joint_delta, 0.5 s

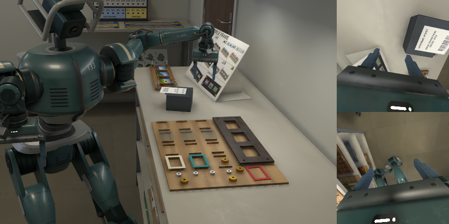R joints 118 72 -100 131 -73 97 -95, 320 -273 940, 0 0 -100, -44 -90 0, 110. L joints 85 137 -75 93 -86 102 -91, 40 669 935, 0 0 -100, -75 -66 0, 72. Torso joints 282. Base. Camera 1317 -582 1513, -71 58 -39, 63 78 3

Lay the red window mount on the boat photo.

L438395534609550464768500 B500500500
